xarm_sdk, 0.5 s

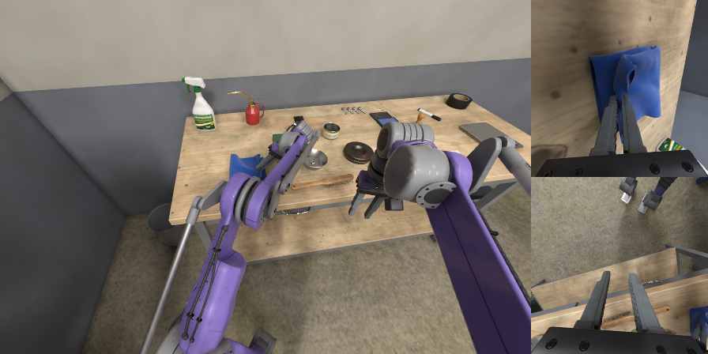R 420 20 1082, 0 0 -100, -39 92 0, 30. L 519 432 933, -36 54 -76, -54 54 65, 6. Camera 23 46 1558, 55 40 -74, 59 -81 0
right.set_servo_cartesian([420.4, 20.3, 1081.7, -179.9, 0.1, -157.0])
right.set_gripper_position(315)
left.set_servo_cartesian([518.9, 431.9, 932.6, 139.5, 5.4, -139.9])
left.set_gripper_position(68)

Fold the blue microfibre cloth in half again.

right.set_servo_cartesian([420.2, 20.3, 1081.7, -179.9, 0.1, -157.0])
left.set_servo_cartesian([524.7, 429.9, 936.3, 139.5, 5.3, -140.0])
left.set_gripper_position(39)
